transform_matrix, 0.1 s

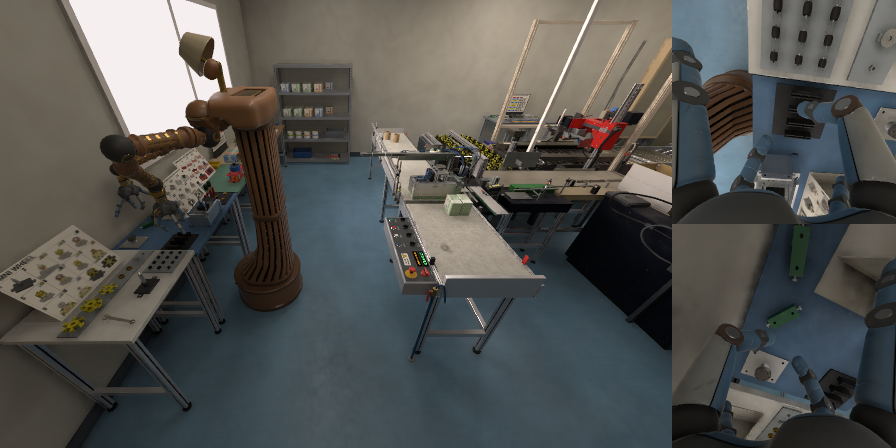R 784 119 173, -2 0 -100, -95 32 2, 41, tips 0 -30 179, 145 0 159, 0 31 179, -146 0 157. L 388 387 198, 0 0 -100, 62 79 0, 59, tips 0 40 179, 140 0 163, 0 -39 179, -145 0 159. Base. Camera -602 1650 1101, -1 -82 -58, -100 1 0
right matrix: -0.325 -0.946 -0.017 0.784 -0.946 0.325 0.002 0.119 0.004 0.017 -1.000 0.173; gripper: 0.041; thumb: 0.000 -0.030 0.179; index: 0.145 0.000 0.159; middle: 0.000 0.031 0.179; ring: -0.146 0.000 0.157
left matrix: -0.788 0.615 -0.002 0.388 0.615 0.788 0.000 0.387 0.002 -0.001 -1.000 0.198; gripper: 0.059; thumb: 0.000 0.040 0.179; index: 0.140 0.000 0.163; middle: 0.000 -0.039 0.179; ring: -0.145 0.000 0.159
base: 0.000 0.000 0.000

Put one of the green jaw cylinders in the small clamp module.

right matrix: -0.327 -0.945 -0.002 0.784 -0.945 0.327 0.001 0.119 0.000 0.002 -1.000 0.114; thumb: 0.000 -0.031 0.179; index: 0.145 0.000 0.158
left matrix: -0.789 0.615 -0.002 0.388 0.615 0.789 -0.001 0.388 0.001 -0.002 -1.000 0.198; thumb: 0.000 0.039 0.179; index: 0.146 0.000 0.157; ring: -0.146 0.000 0.158
